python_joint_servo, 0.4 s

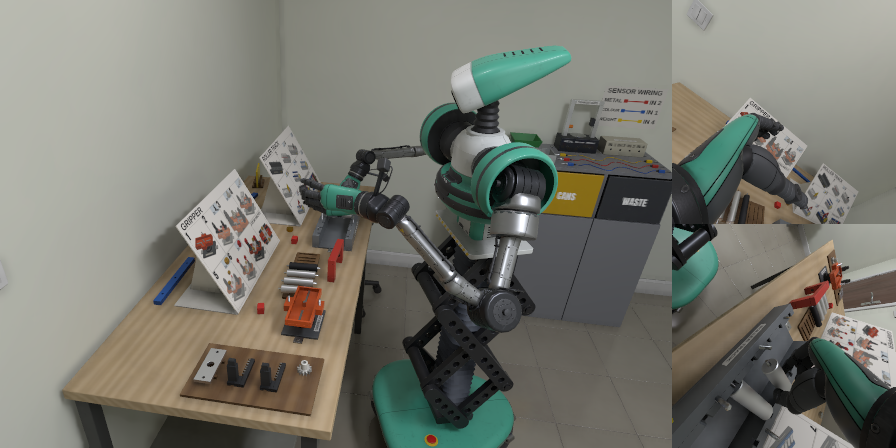R joints -44 53 33 129 71 -57 -74, 341 -366 920, 40 -31 -86, 29 94 -20, 11, tips 12 28 124, 16 63 125, 6 45 63, -10 43 57, -22 41 51. L joints 16 31 -3 129 69 -50 68, 461 78 1226, 9 -99 -10, -100 -9 -2, 96, tips 15 12 123, 21 -106 124, 4 -106 125, -13 -107 122, -28 -104 102. Torso joints 333. Base. Camera 629 1160 1686, -16 -87 -47, -99 16 3
right.servo_j([-0.765, 0.924, 0.570, 2.253, 1.244, -1.002, -1.290])
right.gripper.move(0.011)
right.move_thumb(0.012, 0.028, 0.124)
right.move_index(0.016, 0.063, 0.125)
right.move_middle(0.006, 0.045, 0.063)
right.move_ring(-0.010, 0.043, 0.057)
right.move_little(-0.022, 0.041, 0.051)
left.servo_j([0.278, 0.538, -0.049, 2.258, 1.196, -0.877, 1.191])
left.gripper.move(0.096)
left.move_thumb(0.015, 0.012, 0.123)
left.move_index(0.021, -0.106, 0.124)
left.move_middle(0.004, -0.106, 0.125)
left.move_ring(-0.013, -0.107, 0.122)
left.move_little(-0.028, -0.104, 0.102)
torso.move(0.333)
base.move(0.000, 0.000, 0.000)

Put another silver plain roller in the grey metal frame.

right.servo_j([-0.735, 0.955, 0.515, 2.204, 1.253, -0.987, -1.292])
right.gripper.move(0.000)
right.move_thumb(0.012, 0.034, 0.123)
right.move_index(0.016, 0.058, 0.124)
right.move_little(-0.021, 0.041, 0.051)
left.servo_j([0.279, 0.538, -0.050, 2.257, 1.196, -0.877, 1.191])
